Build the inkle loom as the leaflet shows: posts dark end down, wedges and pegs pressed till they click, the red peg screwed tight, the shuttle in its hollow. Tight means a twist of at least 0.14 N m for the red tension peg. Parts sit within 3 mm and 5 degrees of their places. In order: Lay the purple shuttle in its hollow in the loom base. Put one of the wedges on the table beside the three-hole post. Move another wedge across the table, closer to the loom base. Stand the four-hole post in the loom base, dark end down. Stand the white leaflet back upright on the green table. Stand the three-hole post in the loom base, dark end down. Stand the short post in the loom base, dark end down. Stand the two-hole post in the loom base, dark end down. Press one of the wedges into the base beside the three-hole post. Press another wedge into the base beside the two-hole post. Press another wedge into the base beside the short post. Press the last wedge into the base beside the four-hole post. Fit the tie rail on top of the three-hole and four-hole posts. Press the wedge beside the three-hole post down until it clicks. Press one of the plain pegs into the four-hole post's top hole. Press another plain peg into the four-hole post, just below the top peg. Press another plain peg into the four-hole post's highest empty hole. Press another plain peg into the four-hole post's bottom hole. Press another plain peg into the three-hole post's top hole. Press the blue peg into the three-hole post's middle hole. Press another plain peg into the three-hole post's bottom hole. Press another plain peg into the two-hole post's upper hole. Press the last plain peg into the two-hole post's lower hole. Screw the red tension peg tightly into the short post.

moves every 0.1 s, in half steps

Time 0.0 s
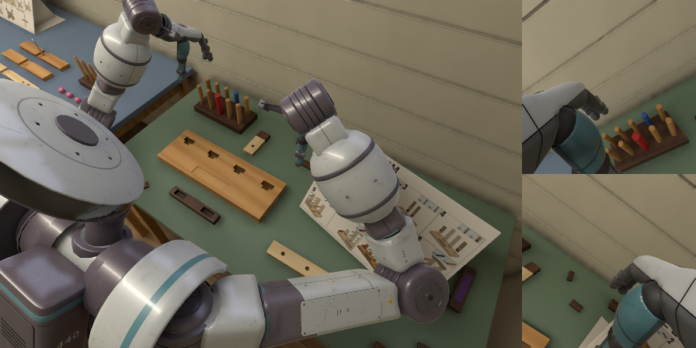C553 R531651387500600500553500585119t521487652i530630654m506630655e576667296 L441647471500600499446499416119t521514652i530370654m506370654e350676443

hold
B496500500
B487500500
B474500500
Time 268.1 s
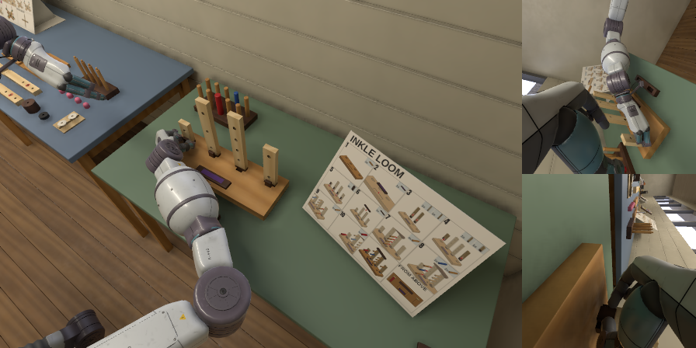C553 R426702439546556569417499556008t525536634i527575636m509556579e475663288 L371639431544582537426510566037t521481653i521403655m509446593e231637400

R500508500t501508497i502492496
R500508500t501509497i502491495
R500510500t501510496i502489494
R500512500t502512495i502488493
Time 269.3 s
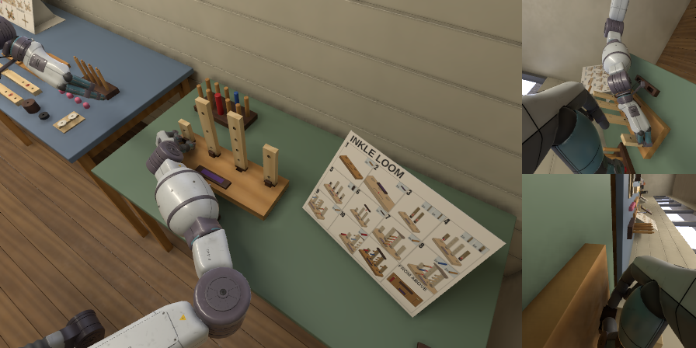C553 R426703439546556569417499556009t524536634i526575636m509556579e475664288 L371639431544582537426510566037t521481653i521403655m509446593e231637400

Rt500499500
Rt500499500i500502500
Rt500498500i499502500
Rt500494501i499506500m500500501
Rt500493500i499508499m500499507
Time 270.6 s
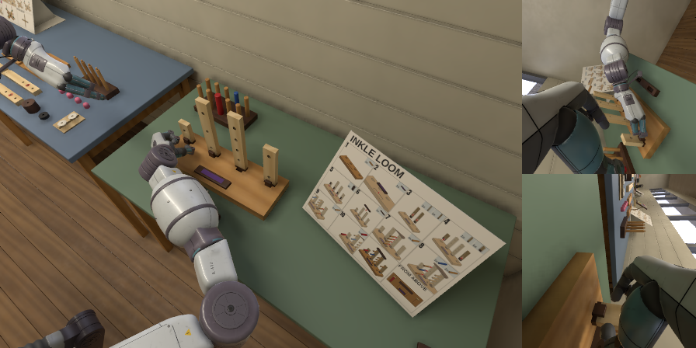C553 R427695427548557567421495561024t524527633i525589635m509555592e479664281 L371639431544582537426510566037t521481653i521403655m509446593e231636400

R563474410503524518500
R571482411501526521500
R574484412502528523500
R576484412502530523500
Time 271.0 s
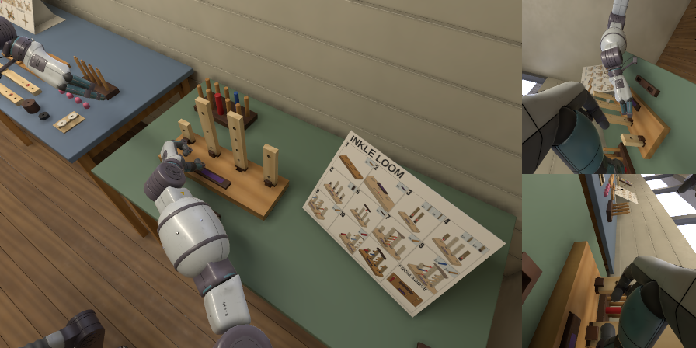C553 R441691409550564559435483574024t524527633i525589635m509555592e485670262 L371639431544582537426510566037t521481653i521403655m509446593e231637400

R576484412502530523500e519522403
R577484414502530523500e517514404
R577486414503530525500e514512405
R577486414503532525500e510512407
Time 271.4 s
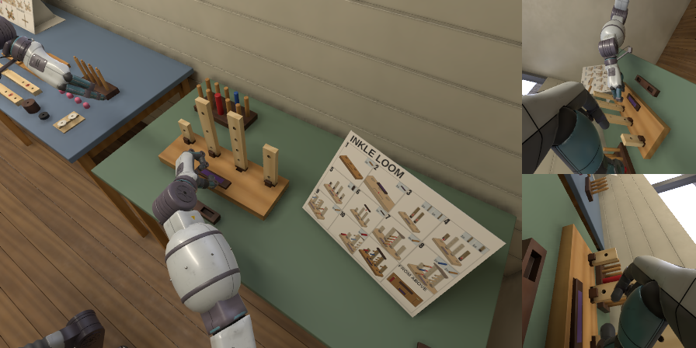C553 R456688391550571550455472585024t524527633i525589635m509555592e489673243 L371639431544582537426510566037t521481653i521403655m509446593e231636400

R578486413503532525500e506508408
R577484414503532525500e503502411
R576484412503532525500e501498412
R577484414503534525500e500494415
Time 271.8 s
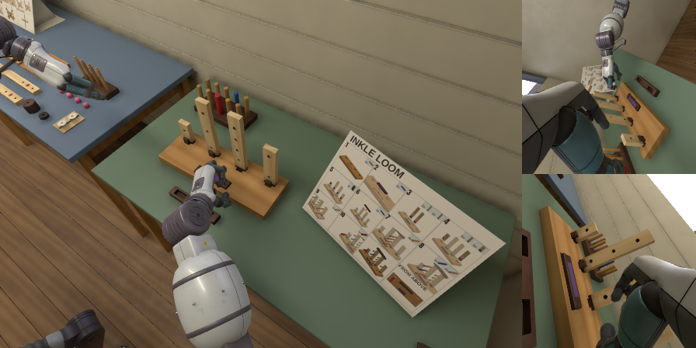C553 R471685373547579541480464591024t524527633i525589635m509555592e490674224 L371639431544582537426510566037t521481653i521403655m509446593e231637400

R577484414501534525500e498490415
R577484414501532525500e496484416
R577484414503532525500e494482415
R578486413503532525500e493478417
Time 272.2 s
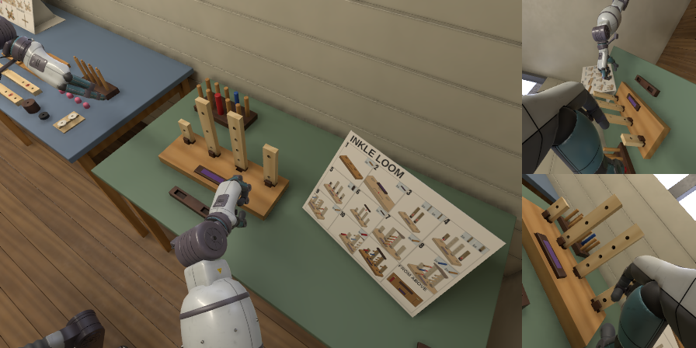C553 R485683358541585533504462592024t524527633i525589635m509555592e489671207 L371639431544582537426510566037t521481653i521403655m509446593e231637400

R577484414503532525500e489476421
R577484414501532525500e488472423
R577484414501532525500e486470424
R578484413503530525500e483468427
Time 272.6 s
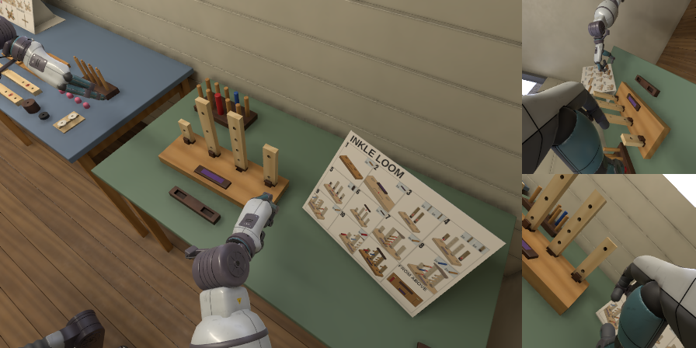C553 R501680338531592526534464587024t524527633i525589635m509555592e486666191 L371639431544582537426510566037t521481653i521403655m509446593e231636400

R578486411502530523500e482468428
R580486412502530523500e481468432
R580490412502528523500e479468439
R584494415502524523500e478470442
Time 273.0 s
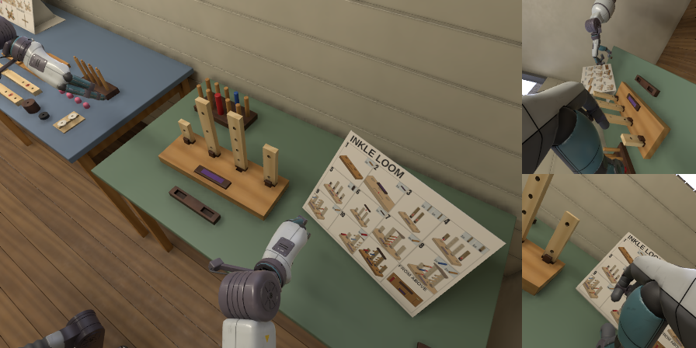C553 R517677320520595523556470577024t524527633i525589635m509555592e482660177 L371639431544582537426510566037t521481653i521403655m509446593e231637400

R584496417502522523500e478472448
R587502418502520523500e480474452
R590506421501518521500e482474458
R593512423501514519500
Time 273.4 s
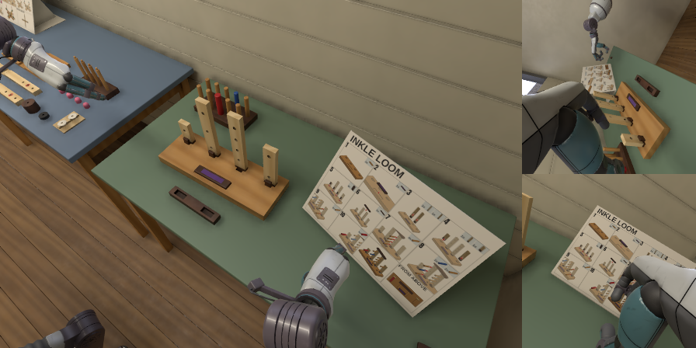C553 R534678304508597522570478568024t524527633i525589635m509555592e478654167 L371639431544582537426510566037t521481653i521403655m509446593e231637400

R594514426503512518500
R596522430503510518500
R596526436504508518500
R597534440504504518500
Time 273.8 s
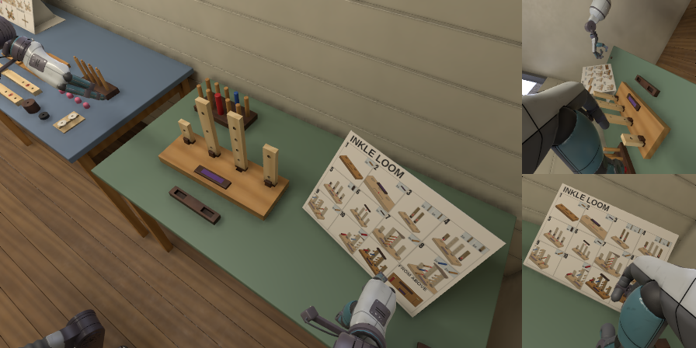C553 R553682290497597524576486563024t524527633i525589635m509555592e476653163 L371639431544582537426510566037t521481653i521403655m509446593e231637400

R599540444504500516500
R600544448504498516500
R599546452506496515500e519520540
R599550456505496513500e524522553
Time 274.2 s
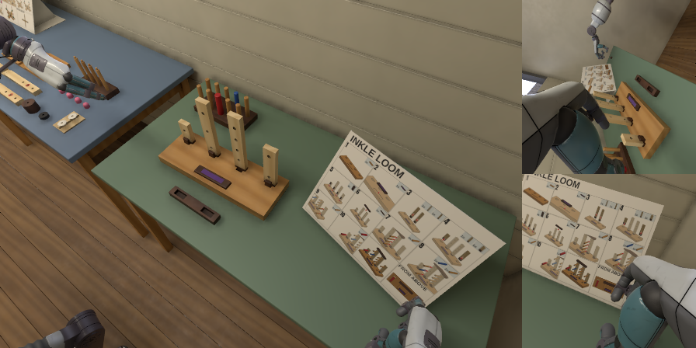C553 R573691280485595528576493565024t524527633i525589635m509555592e479657169 L371639431544582537426510566037t521481653i521403655m509446593e231637400

R602552458505494513500e528526569
R598554459505494513500
R594552460504494511500
R582542467504496509500
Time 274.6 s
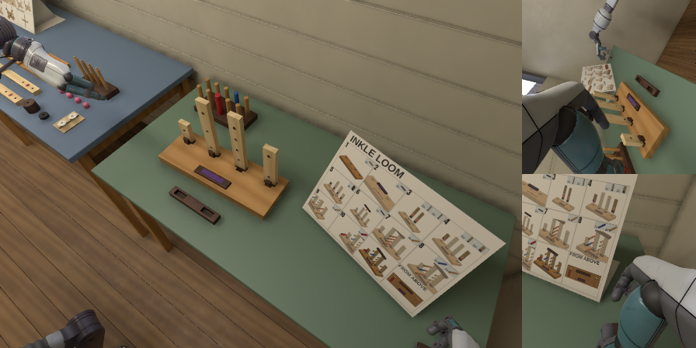C553 R589700272476592530574497568024t524527633i525589635m509555592e485662185 L371639431544582537426510566037t521481653i521403655m509446593e231636400

R567536473503496507500
R549526482500496506500
R534518487499498503500
R517508494
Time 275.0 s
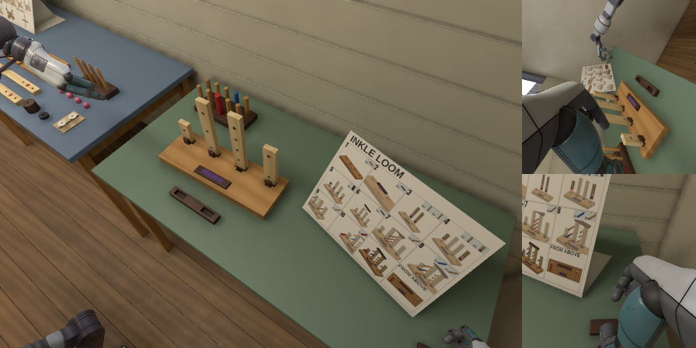C553 R600707268470590532572499570024t524527633i525589635m509555592e491661203 L371639431544582537426510566037t521481653i521403655m509446593e231636400

hold
hold
hold
hold
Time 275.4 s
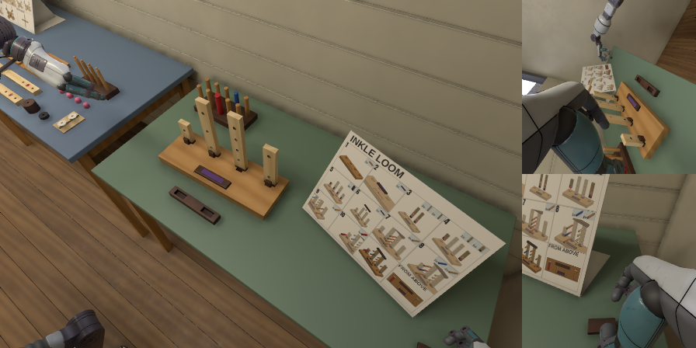C553 R600706268471591531572499570024t524527633i525589635m509555592e491661204 L371639431544582537426510566037t521481653i521403655m509446593e231636400

R502504499
R501510497
R500514496
R499516496500498500500
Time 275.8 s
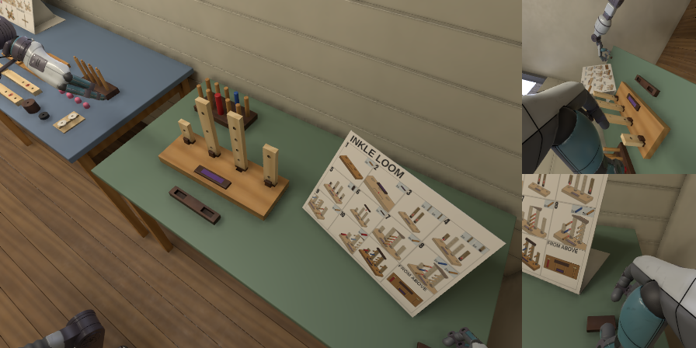C553 R601708267471591531572500570024t524527633i525589635m509555592e491661204 L371639431544582537426510566037t521481653i521403655m509446593e231636400

R499516496
R499516498
R499510498498500501500
hold
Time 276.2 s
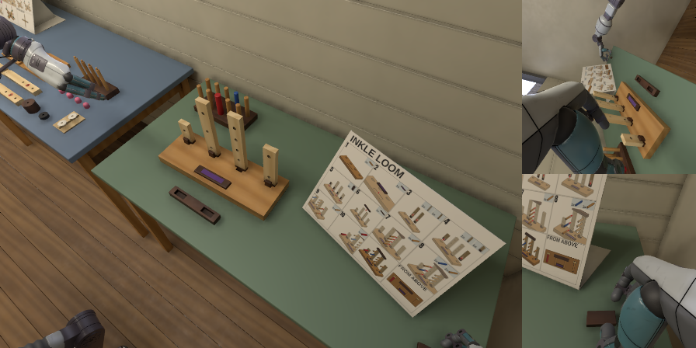C553 R600711266470591530571500570024t524527633i525589635m509555592e491662205 L371639431544582537426510566037t521481653i521403655m509446593e231636400

R500500500
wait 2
R502502499
R500506500
R500510500503500501500
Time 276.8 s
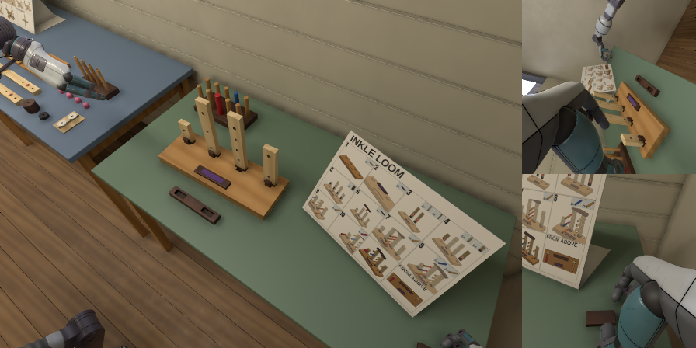C553 R600711266470591530571500570024t524527633i525589635m509555592e491662205 L371639431544582537426510566037t521481653i521403655m509446593e231636400

R499512498
R500512500
R500508500
R500506500
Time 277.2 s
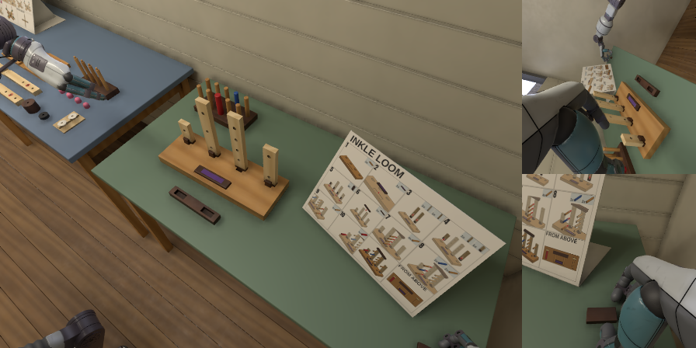C553 R600714267470590531571500570024t524527633i525589635m509555592e491663206 L371639431544582537426510566037t521481653i521403655m509446593e231636400

R502504499
R500506500
R500506500
R500506500
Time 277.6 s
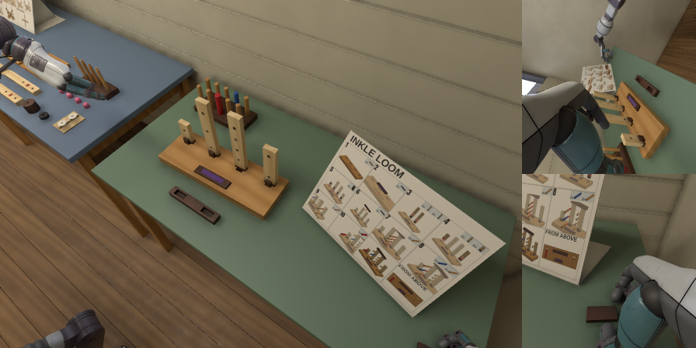C553 R600715267470590531571500570024t524527633i525589635m509555592e491663206 L371639431544582537426510566037t521481653i521403655m509446593e231636400

R500504500
R500506500
R500508500
R500500500
hold
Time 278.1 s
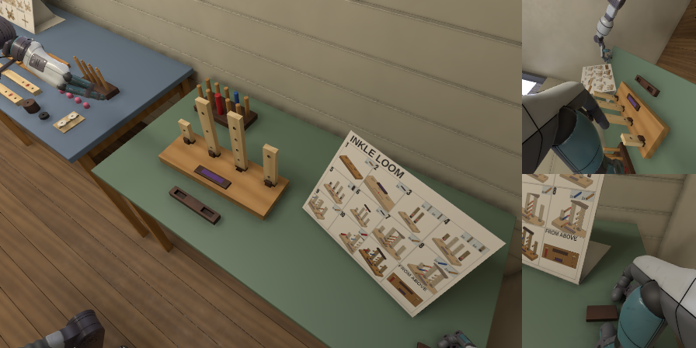C553 R600715266470590531571500570024t524527633i525589635m509555592e491664207 L371639431544582537426510566037t521481653i521403655m509446593e231636400

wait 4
R500502500
hold
Rt500500501
hold
hold
Rt500503500i500497500
Rt500505500i501495500
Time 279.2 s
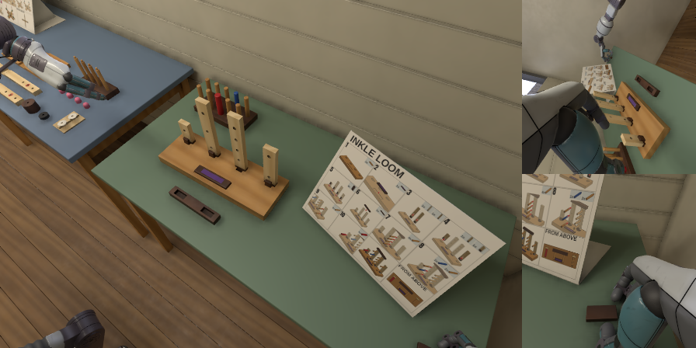C553 R600715266470590531571500570024t524527633i525589635m509555592e491664207 L371639431544582537426510566037t521481653i521403655m509446593e231636400

hold
Ri501495500
Ri500495500
Rt499502500
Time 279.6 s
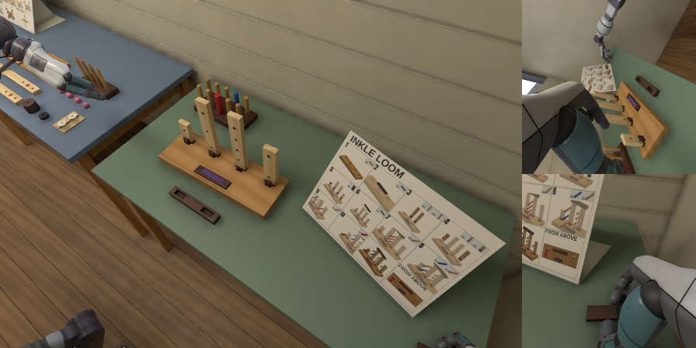C553 R600715266470590531571500570017t525532633i526583635m509555592e491664206 L371639431544582537426510566037t521481653i521403655m509446593e231636400

Rt499502500i500495500
Rt499503500i500496501
Rt499504500i500495500
Rt500504500i501495500
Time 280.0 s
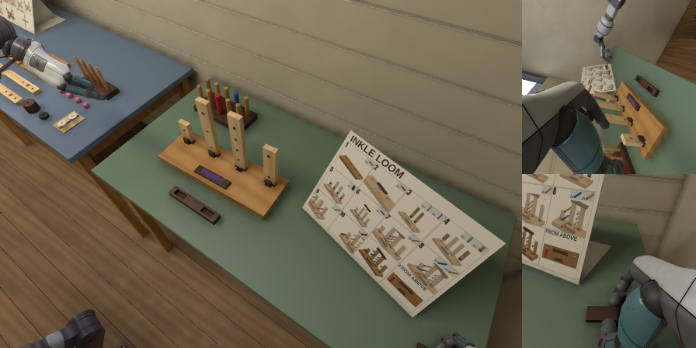C553 R600715266470590531571500570011t524534633i526578636m509555592e491664206 L371639431544582537426510566037t521481653i521403655m509446593e231636400

Rt500501499i501498499
Rt500506497i501493496m500499497
Rt501511495i502489494m500499496
Rt500509497i501492496
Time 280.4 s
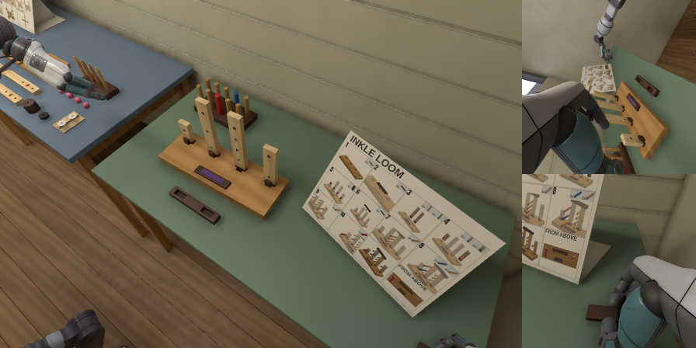C553 R600715266470590531571500570009t525536633i527576635m509554590e491664206 L371639431544582537426510566037t521481653i521403655m509446593e231636400

Rt500504498i501496498m500500496
R500502500m500500496
Rm500500496
Rm500500496
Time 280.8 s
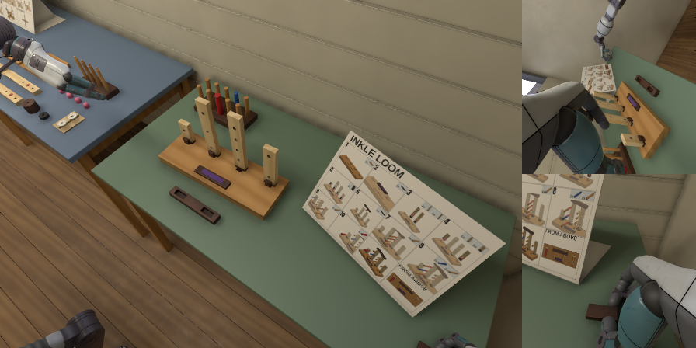C553 R600715266470590531571500570008t525536633i527576635m509554585e491664206 L371639431544582537426510566037t521481653i521403655m509446593e231636400

Rm500500496
R500498500m500500496
R500482500m500500497
R497462503499498498500m500501497
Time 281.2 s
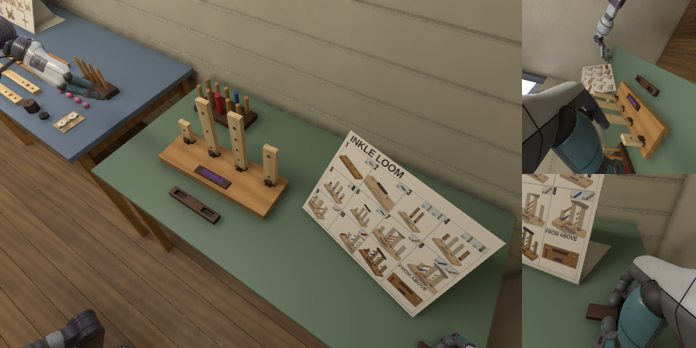C553 R600715266470590531571500570008t525536633i527576635m509554581e491664206 L371639431544582537426510566037t521481653i521403655m509446593e231636400

R482446520501494491500
R459442539501488485500
R436450558502484478500
R423458569503480473500t499505498i501494498m500501500e472516421
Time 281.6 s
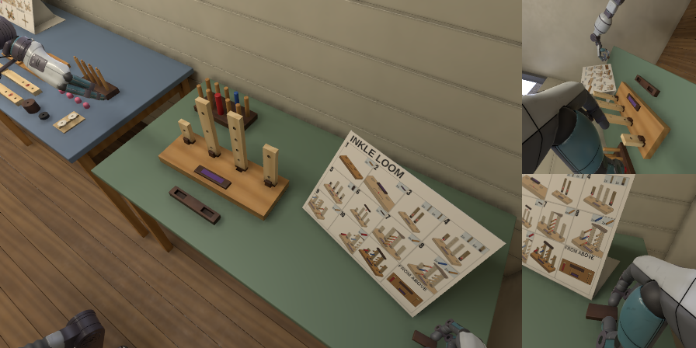C553 R594704273477593529566493575009t525536633i527576635m509555579e488665195 L371639431544582537426510566037t521481653i521403655m509446593e231636400

R417468576504478471500t499506497i501492497e474512431
R416470578504476471500t499508497i501491496e478508446
R416474578504476471500t500509497i501490496e483510460
R418476578504476471500t501510496i502489495e486508469
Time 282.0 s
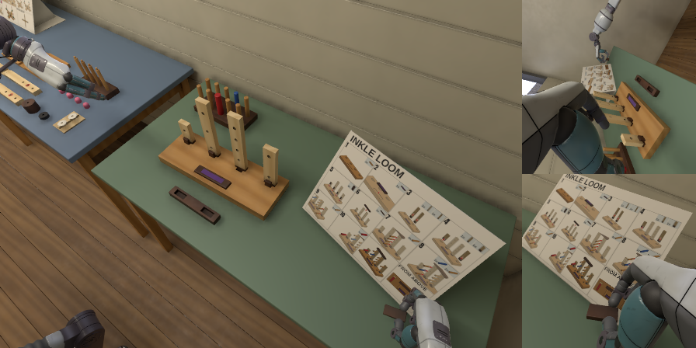C553 R580698286491596528553481583009t525537633i526576635m509556579e483667183 L371639431544582537426510566037t521481653i521403655m509446593e231636400

R419478580506476470500t501511495i502488494e489508476
R417480580506476470500t501514495i503486494e489510483
R417484580504476471500e493510492
R418486578504474471500e496510500
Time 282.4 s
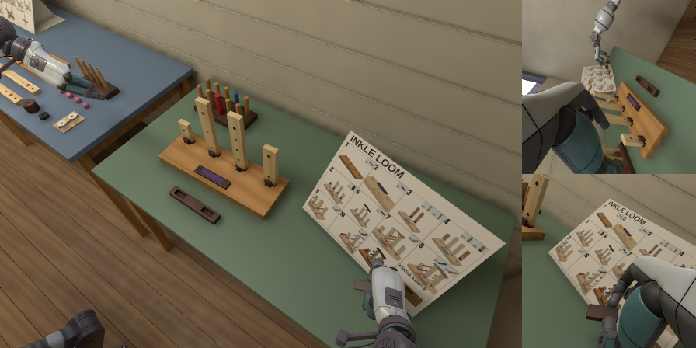C553 R562693304508595530531469590008t525537633i527575636m509556579e481668179 L371639431544582537426510566037t521481653i521403655m509446593e231636400

R420488577504474471500e497514503
R421490579504476471500t500512494i501487493e499516509
R421494579504476471500t500511495i501488494e501516515
R422494576504476471500t500507497i501492496m500500499
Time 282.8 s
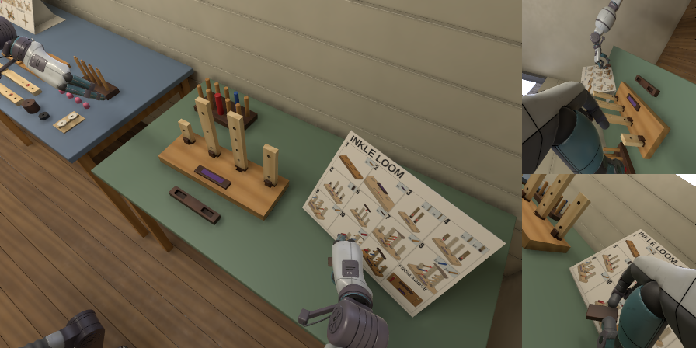C553 R547691320523591534508463593008t525537633i526575636m509556579e481670181 L371639431544582537426510566037t521481653i521403655m509446593e231636400

R423496574504476471500t500506497i501493497
R424496576503476469500
R424498576503476469500
R426498575503476469500e506518534
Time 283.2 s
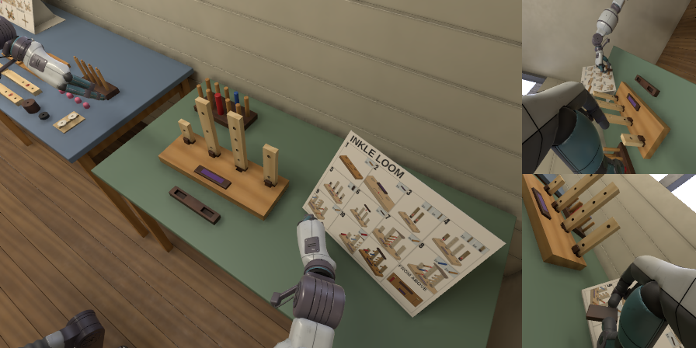C553 R532690336535584541485462591008t524536633i526575636m509556578e482675186 L371639431544582537426510566037t521481653i521403655m509446593e231636400

R426500575504476471500m500500501e508518538
R426498575504476471500
R424500576503476469500
R424498576503476469500
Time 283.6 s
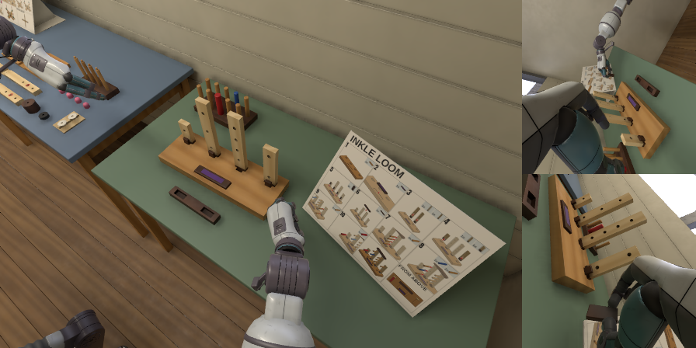C553 R517689351545574549462466586009t524536633i526575636m509556579e483679195 L371639431544582537426510566037t521481653i521403655m509446593e231636400

R422498576503476469500
R422500576504476471500t501507497
R422498576503476469500
R424500576503476469500e506512562
